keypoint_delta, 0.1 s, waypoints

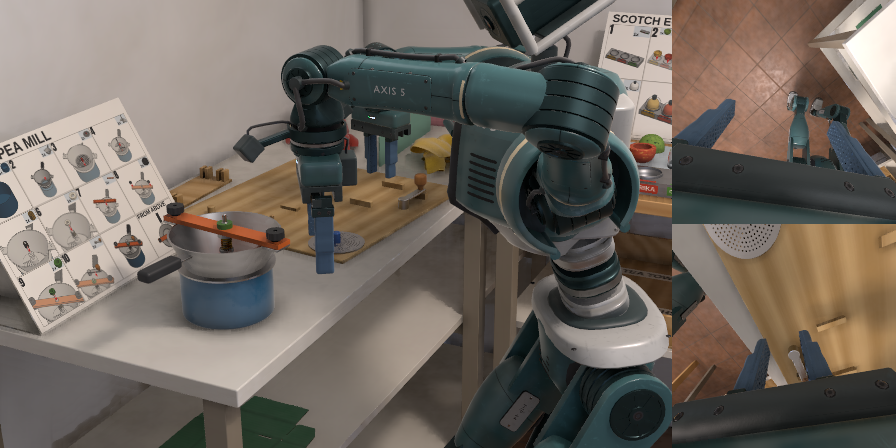R 67 690 2023, 0 100 0, -73 0 69, 36. L -33 522 1255, 0 100 0, -10 0 100, 110. Base. Camera 1658, -1 37 93, 100 3 0

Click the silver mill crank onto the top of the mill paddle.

R536512538505501506495501495 L500500500 B500500500
